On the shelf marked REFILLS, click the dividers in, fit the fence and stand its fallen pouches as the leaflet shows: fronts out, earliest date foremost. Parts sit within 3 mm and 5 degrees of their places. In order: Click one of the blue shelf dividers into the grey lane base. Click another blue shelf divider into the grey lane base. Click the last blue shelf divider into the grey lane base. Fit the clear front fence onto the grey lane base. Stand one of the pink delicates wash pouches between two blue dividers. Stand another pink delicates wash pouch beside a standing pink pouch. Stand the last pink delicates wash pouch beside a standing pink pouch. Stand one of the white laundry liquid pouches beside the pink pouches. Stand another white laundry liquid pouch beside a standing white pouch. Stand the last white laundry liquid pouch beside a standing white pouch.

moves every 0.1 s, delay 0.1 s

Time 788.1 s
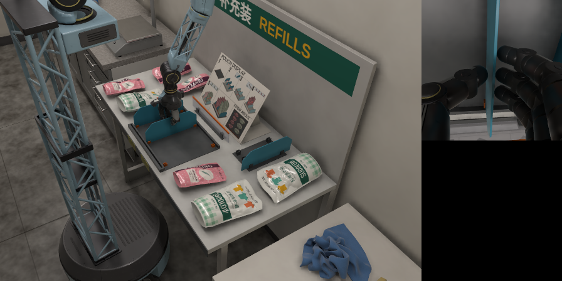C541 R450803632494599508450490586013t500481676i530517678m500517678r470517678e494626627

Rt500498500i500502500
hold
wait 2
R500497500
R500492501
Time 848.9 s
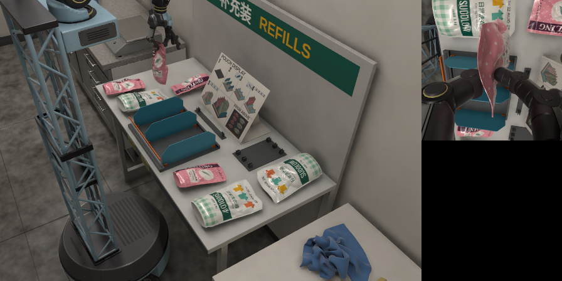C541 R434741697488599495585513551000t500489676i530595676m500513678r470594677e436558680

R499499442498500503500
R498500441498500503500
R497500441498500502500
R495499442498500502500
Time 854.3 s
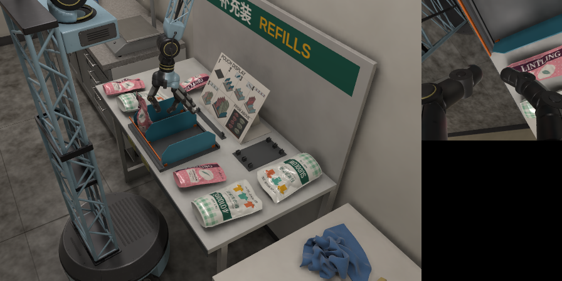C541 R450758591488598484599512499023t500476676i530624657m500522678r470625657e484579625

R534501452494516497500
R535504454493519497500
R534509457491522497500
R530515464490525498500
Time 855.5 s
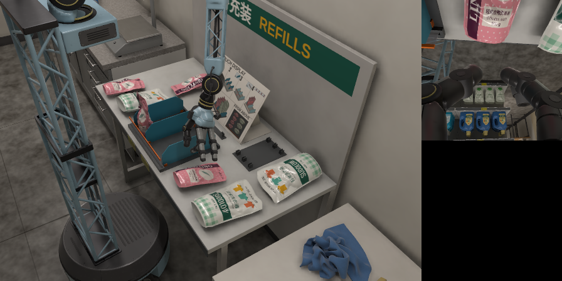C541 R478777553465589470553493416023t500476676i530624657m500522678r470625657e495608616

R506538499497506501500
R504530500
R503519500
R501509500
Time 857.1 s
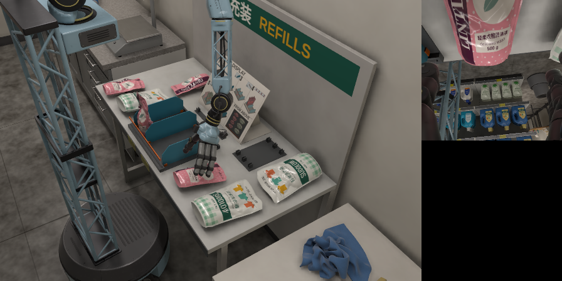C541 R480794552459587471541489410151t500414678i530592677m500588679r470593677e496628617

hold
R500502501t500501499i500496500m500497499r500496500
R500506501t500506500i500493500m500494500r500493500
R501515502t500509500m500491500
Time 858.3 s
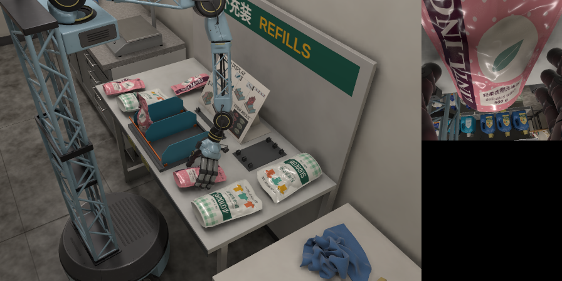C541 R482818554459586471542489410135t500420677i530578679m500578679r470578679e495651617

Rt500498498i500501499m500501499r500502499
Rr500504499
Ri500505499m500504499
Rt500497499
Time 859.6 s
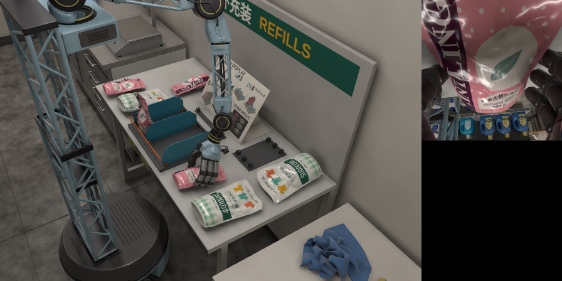C541 R483820554459586470542489410106t500432676i530560678m500561678r470559678e495653617

R499500501t500510500i500488500m500488500r500489500
Rt500511500i500488500m500488500r500488500
Rt500511500i500488500m500488500r500489500
Rt500498500i500490500m500488500r500495500
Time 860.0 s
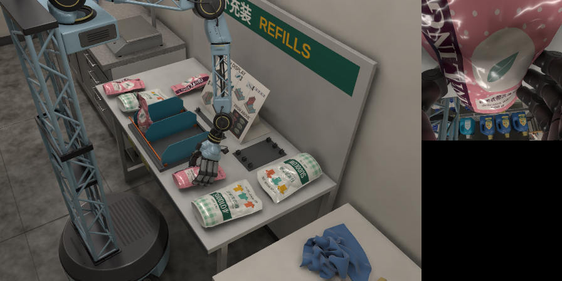C541 R482820554459586470542489410088t500439676i530550678m500551678r470547678e495653617

R500499501t500497500i500500499m500495500r500495500
Ri500502500m500495500r500495500
R500499501m500495500
hold
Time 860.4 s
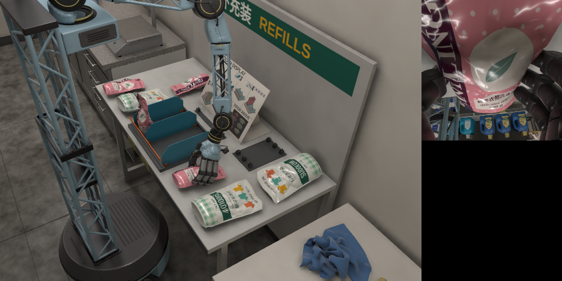C541 R482819555459586470542489410088t500435676i530550678m500546678r470544679e495653617

R500499501
Rt500509500i500498499m500498499r500497499
Rt500518500i500493499m500493499r500493499
R500499500t500527499i500488499m500488498r500488498
R500498500t500527498i500487499m500486498r500487498
Rt500524497i500486499m500485498r500486498
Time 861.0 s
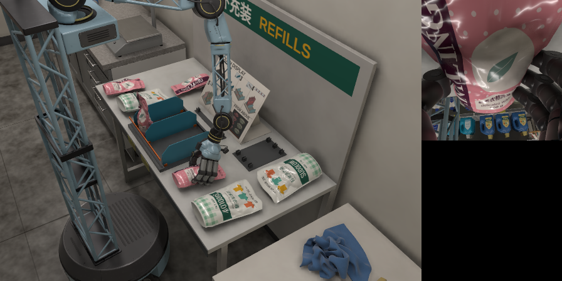C541 R482819555459586470542489410076t500445676i530547678m500544678r470541678e495653617

Rt500522496i500486498m500484498r500485498
Rt500521496i500486498m500484498r500484498
Rt500516497
Rt500511499i500492499m500489499r500490499
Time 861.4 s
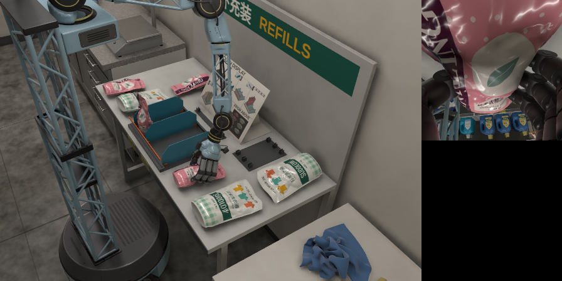C541 R482819555459586470542489410055t500457675i530537678m500535678r470532678e495652617

Rt500507500i500495500m500492499r500492499
Rt500505500i500497500m500493499r500493499
Rt500504500i500498500m500494499r500494499
R500497500t500504499i500498499
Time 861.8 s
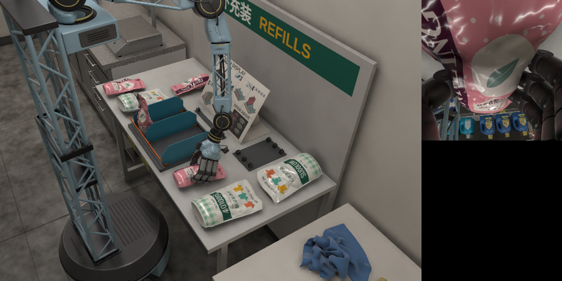C541 R483819555459586470542489410055t500455676i530534678m500534678r470531678e495652617

R499493500t500504499i500499499m500495499r500495499
R499487501501500499500
R498481501502499496500t500506500i500498500
R498479500504499492500t500506500
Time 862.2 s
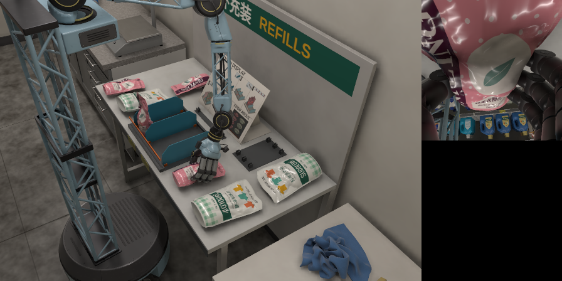C541 R482817555460587471542489410061t500450676i530537678m500535679r470532679e495650617

R497479499506498488500m500495499
R496481499508498485500
R496482499508498484500t500510499i500495499m500493499r500494499
R496484499508498485500t500511499
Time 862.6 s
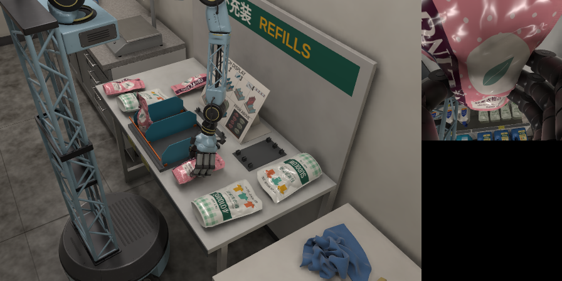C541 R482810555475594476543489410063t500449676i530537679m500535679r470532679e498634606

R497486500508498486500r500494499
R497486500508498486500t500510499e490476424
R497486499509498485500t500508499m500494499r500495499e486481426
R497487499509498484500i500497499
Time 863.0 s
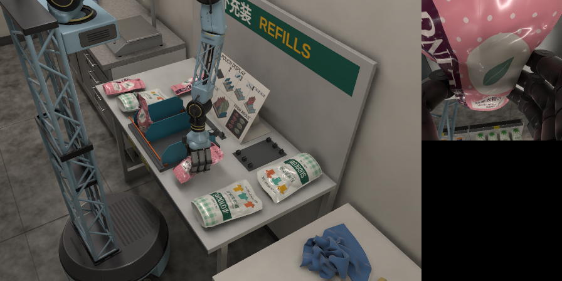C541 R481804555495599485543488411061t500450676i530537679m500534679r470531679e496621579

R497488500510498484500t500507500m500495499r500496499e477493425
R497488500511497483500e475497429
R497488499512497482500t500507500e472503432
R495489499513497479500e470509433
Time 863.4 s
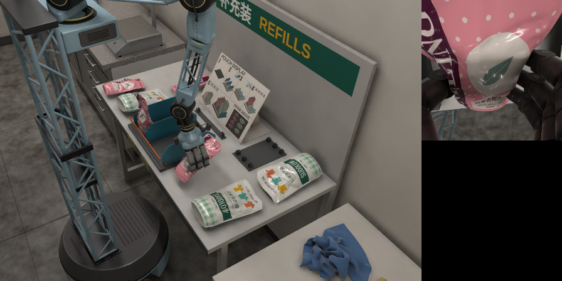C541 R481799555518598496544489411063t500449676i530537679m500535679r470531679e488617553

R495491498515496477500t500510499i500496499m500494499r500495499e469519438
R495494497516495475500t500511499m500493499r500494499e471531447
R494500498518495474500t500512499i500495499m500493498e475546457
R495504498519495473500t500510499i500496499e473557461
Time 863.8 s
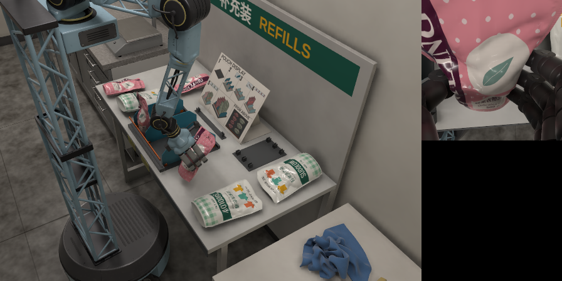C541 R480795555546588515546491412063t500449676i530537679m500535679r470531679e477623531

R495509499520495472500t500509499r500495499e463567456
R495512498520495472500t500507499i500497499m500495499r500496499
R494516498519495474500
R495516498516496478500t500506500i500498500
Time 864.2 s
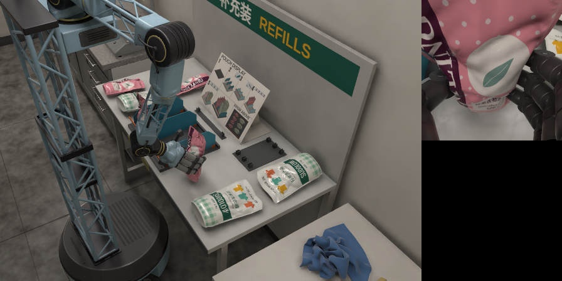C541 R480797555572559537549494413061t500450676i530536678m500535679r470531679e464647515

R497515500512498485500r500496499
R498513500507499491500
R499512501i500497499
R500509500t500510499i500496499m500493499r500495499
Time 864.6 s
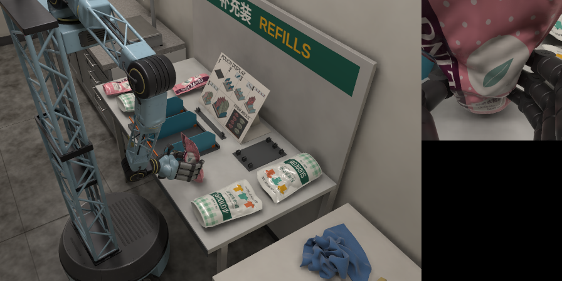C541 R479803555581534548552497414063t500449676i530537679m500535679r470531679e451667509

Rt500511499i500495499r500494499
hold
Rt500509499i500496499r500495499
Rt500507499i500497499m500494498
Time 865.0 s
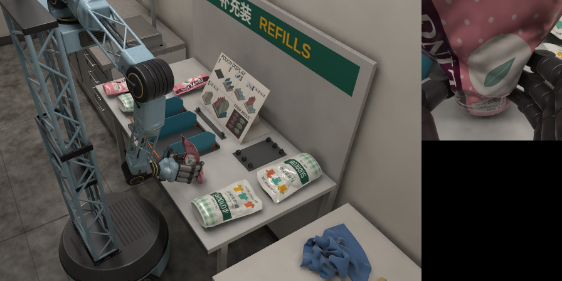C541 R479805555581533548552497414061t500450676i530537679m500535679r470531679e450670510

Rr500496499
R500502501t500504500i500499500m500496499r500498500
R499502500t500491504i500515503m500514503r500516504
R498501500t500469504i500533503m500540503r500537504
R498500499t500464501i500547499m500548499r500553499
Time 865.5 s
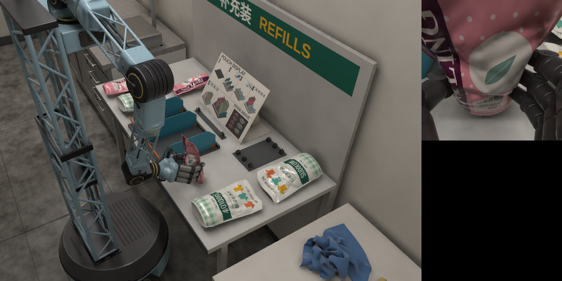C541 R479805555581533548552497414079t500443678i530547681m500545681r470540682e450670510

Rt500470497i500539496m500535496r500543495
R499499500t500485496i500521495m500519495
Rt500491496
R498499501t500495498i500501499
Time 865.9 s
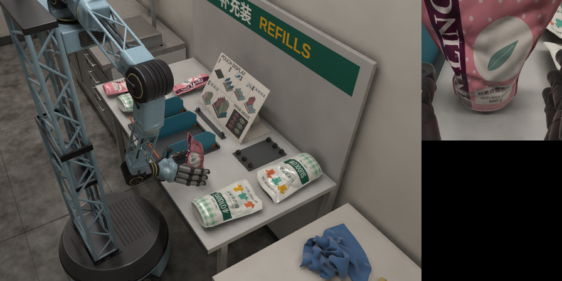C541 R478805555581533548552497414152t500411677i530590678m500588679r470589679e450670509

Rt500497499
R499500501
R499500502
hold
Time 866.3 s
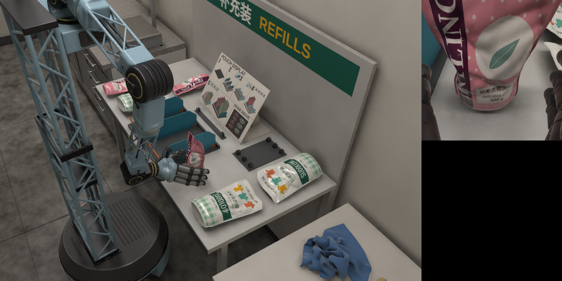C541 R478805555581533548552497414152t500407676i530590678m500590678r470590678e450670509

R499500502
hold
R499500501
R497499498
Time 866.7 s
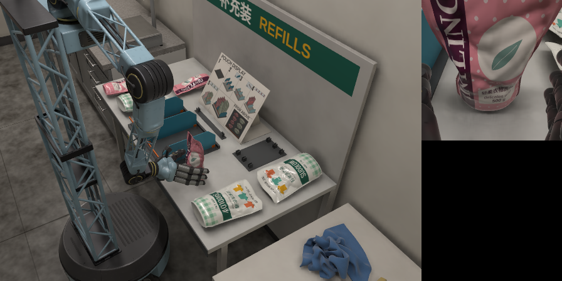C541 R478805556581533548552497414152t500407676i530590678m500590678r470590678e450670509

R493498496
R489497493
R485494491
R480489488
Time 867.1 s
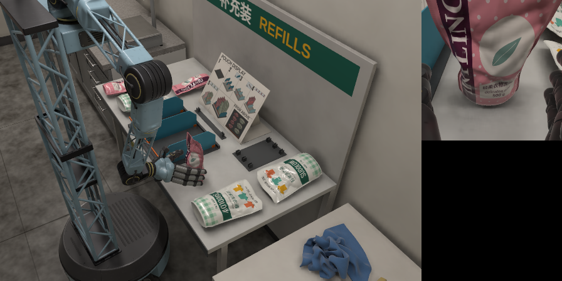C541 R474804554581533548551497414152t500407676i530590678m500590678r470590678e449670508

R477485486
R478483487
R482484489
R488488493
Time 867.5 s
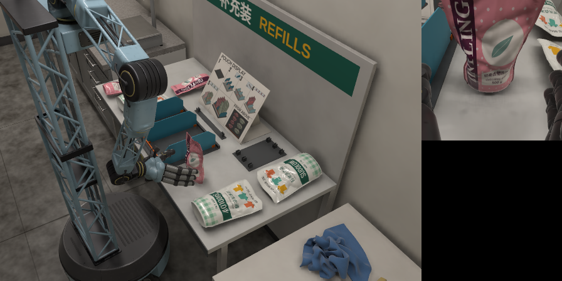C541 R466798549581533548551497414152t500407676i530590678m500590678r470590678e446666505

R493493495
hold
R499499499
hold
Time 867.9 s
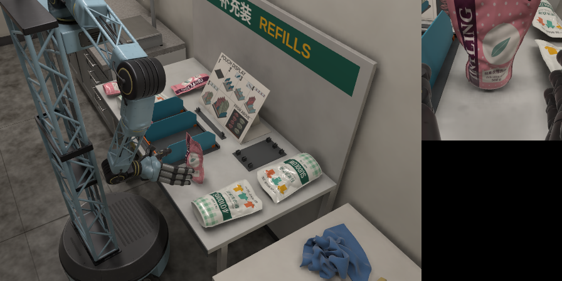C541 R463795547581533548551497414152t500407676i530590678m500590678r470590678e445664503

hold
hold
hold
hold
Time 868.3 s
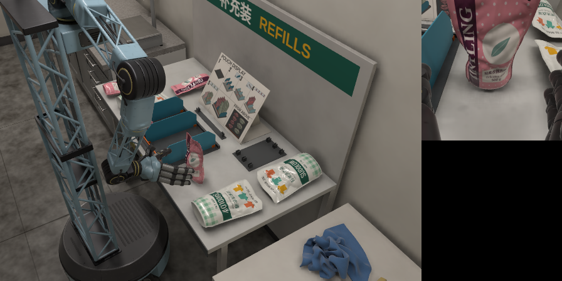C541 R463795547581533548552497414152t500407676i530590678m500590678r470590678e445664503

hold
R500501501
hold
R500500500
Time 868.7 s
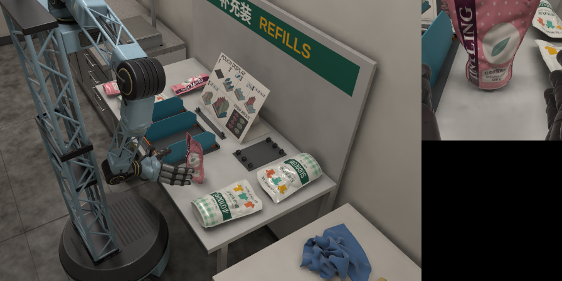C541 R463796547581533548552497414152t500407676i530590678m500590678r470590678e445664503

hold
hold
Ri500503499r500503499
Ri500512495r500513494
Ri500521489r500517491
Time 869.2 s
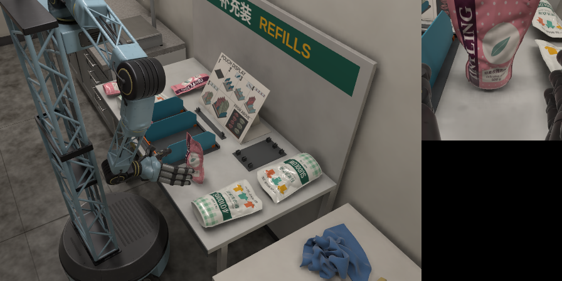C541 R463796547581533548552497414152t500407676i530591677m500590678r470591678e445664503

Ri500527483r500527483
Ri500522484r500523484
Ri500513490
Ri500506495
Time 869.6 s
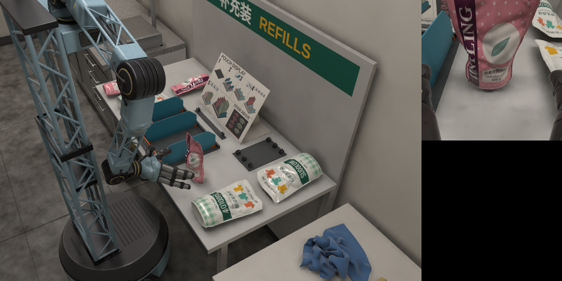C541 R463796547581533548552497414152t500407676i530619662m500590678r470619662e445664503

hold
Rt500501500m500499500
R500498501498500500500t500505500m500495500
R500495501495499500500t500508500m500492500
R501490500490497501500t500510500m500491500
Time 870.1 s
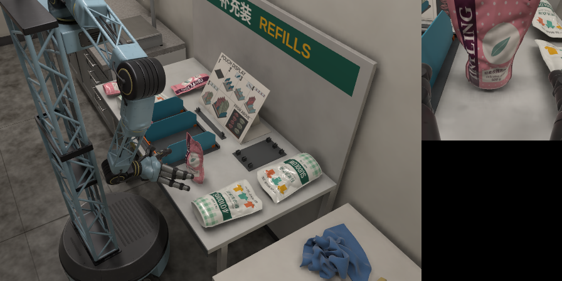C541 R463795547581534548552496414152t500409676i530624657m500588678r470624657e445663503

R501484500484495501500t500510500m500491500
R502477500478493502500t500509500m500490500
R502472501474491503500t500507500m500490500
R503469501471489504500t500506499m500489500
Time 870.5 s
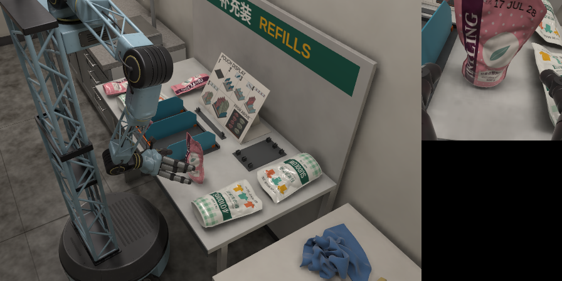C541 R463790547578544544557480420131t500421677i530624657m500575678r470624657e452652505

R504467501471487504500t500506499m500489500
R504466502471486505500t500507499m500489500
R503467502472485506500t500508500m500489500
R504469503473484508500t500508500m500489500
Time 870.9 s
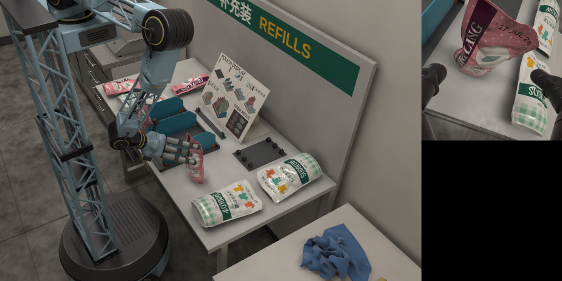C541 R464777547568565534570456444110t500429676i530624657m500562678r470624657e468628519

R506472503475484508500t500509500m500489500e532446563
R509475505476483509500t500509500m500489500e519443552
R511479507477481510500t500509500m500489500e506440540
R513482508478479512500t500509500m500488500e499440536
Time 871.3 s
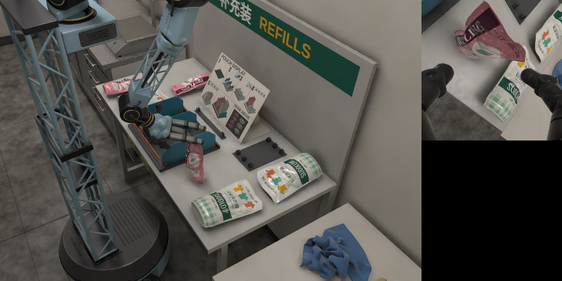C541 R466766548553582522584451479087t500438676i530624657m500548678r470624657e480606541

R515487510480478514500t500509500m500489500e498446538
R518490513482478515500t500509500m500495500e499454540
R520493515484477516500t500510500m500496500e504465551
R521496515487475517500t500511500
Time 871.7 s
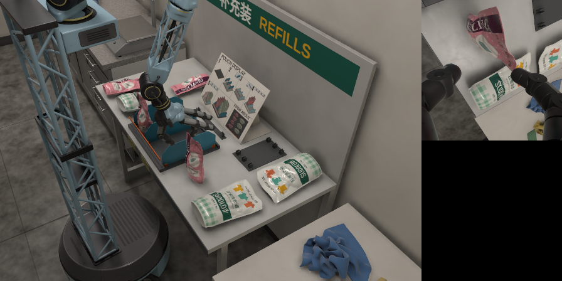C541 R471761551533594510592466518065t500448676i530624657m500536678r470624657e480585555

R522499516490474518500t500512500
R523506514492477516500t500502499m500496499
R523516512494482513500t500507498i500496504m500486496r500496503
R517530509497489509500t500503500i500501500m500501500r500501500
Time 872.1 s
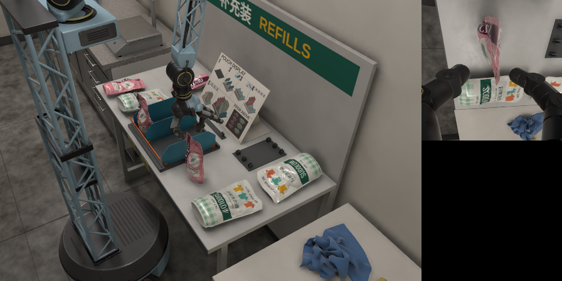C541 R479761558508600503585491553051t500459676i530624657m500533678r470624657e482577571

R509542506t500504500m500504501
R502544502500499501500t500503501i500501499m500507502
R499537501i500501499
R500527500
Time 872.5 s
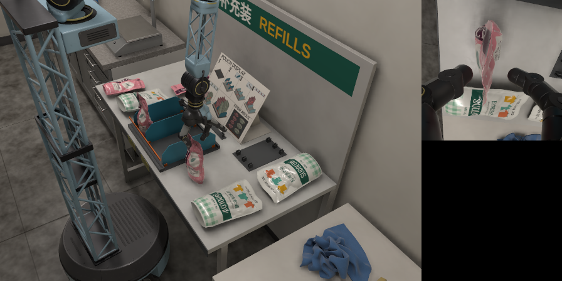C541 R483775560499600501579500561046t500463676i530624658m500532678r470624657e488591572

R499518499
R500511500
hold
hold
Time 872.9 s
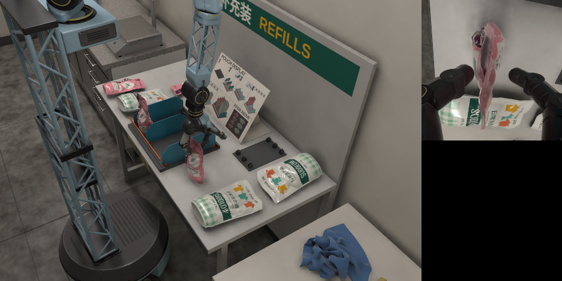C541 R483784560500600501579500561046t500464676i530623658m500533678r470624657e491600574

hold
hold
Rt500502500m500498500
Rt500505500m500495500
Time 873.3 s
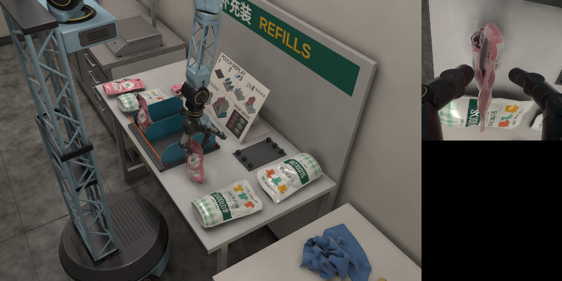C541 R483784560500600501579500561046t500464676i530623658m500533678r470624657e491600575

Rt500505500m500495500
Rt500505500m500495500
Rt500505500m500495500
Rt500505500m500495500
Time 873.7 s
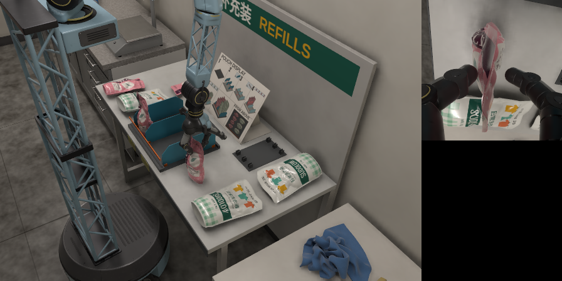C541 R483784560500600501579500561035t500470676i530623658m500527678r470624657e491600575

Rt500505500m500495500
Rt500505500m500495500
Rt500505500m500495500
Rt500505500m500495500
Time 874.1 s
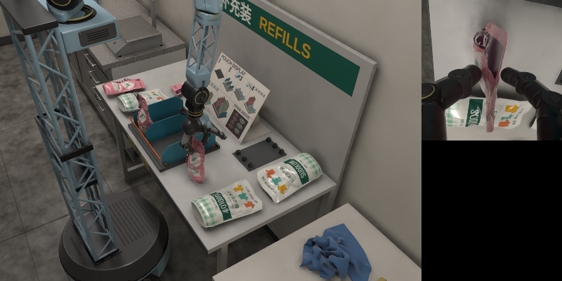C541 R483784560500600501579500561023t500475676i530623658m500521678r470624657e491600575

Rt500505500m500495500
Rt500505500m500495500
Rt500506500m500494500
Rt500506500m500494500
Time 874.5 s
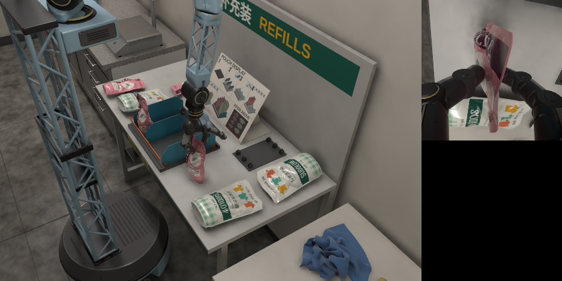C541 R483784560500600501579500561013t500480676i530623658m500516679r470624657e491600575

Rt500506499m500494499
Rt500507499m500493499
R500499500t500507499m500493499
Rt500502499m500493499
Rt500505498i500501499m500493497r500499501
Rt500510496i500498502m500487494r500495505
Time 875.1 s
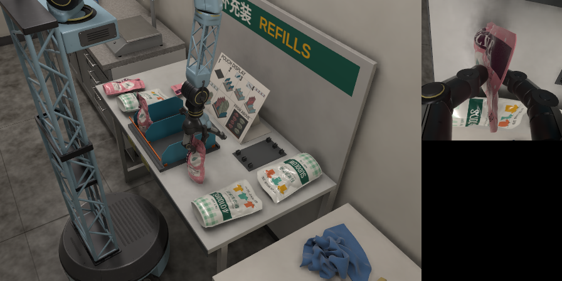C541 R483784560500600501579499561005t500484677i530623658m500512679r470624657e491600574

Rt500514495i500494505m500483492r500493506
Rt500513495i500491507r500493506
Ri500491507r500492506
Ri500494504r500492506
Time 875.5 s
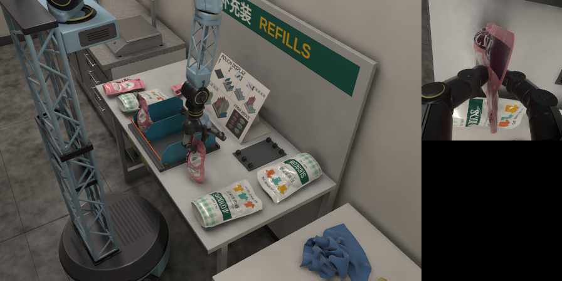C541 R483784560500600501579500561001t500486676i530616665m500510678r470618662e491600575

Ri500498502r500492506
R499496501r500492505
R499493500i500501499r500493504
R500488500i500499501r500495503
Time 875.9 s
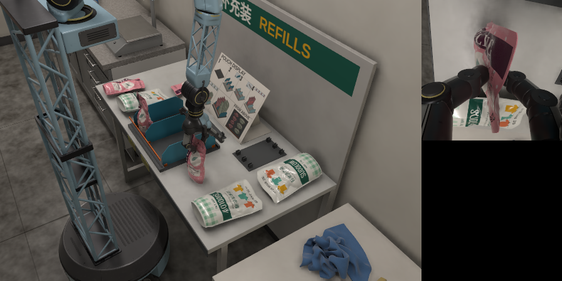C541 R483784560500600501579500561001t500486676i530608670m500510679r470609670e491600575

R500483501i500496502r500494503
R501478501i500497502
R500474501i500498501m500483492r500496502
R498466503499501501500i500497501r500496502
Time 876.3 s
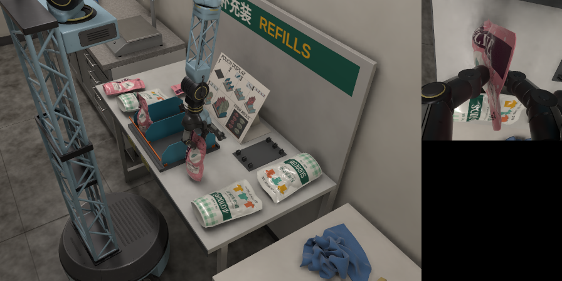C541 R483778560500600501579499561001t500486676i530605672m500510679r470601674e490594574

R494458508499501502500i500498501r500496502
R490453517498502503500i500497501
R487453524498502503500i500496502r500498501
R484454532498502503500r500498500
